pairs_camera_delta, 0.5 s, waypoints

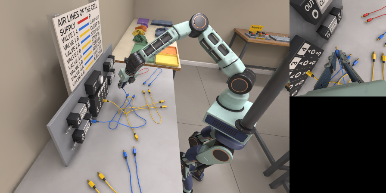R -149 -73 1012, -39 37 84, 80 -33 51, 13. Base. Camera 692, 8 -78 -62

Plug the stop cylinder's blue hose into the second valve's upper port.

position x=+13 y=+33 z=-85 rotation rx=+2.6 ry=-25.8 rz=-21.2 grip=-13
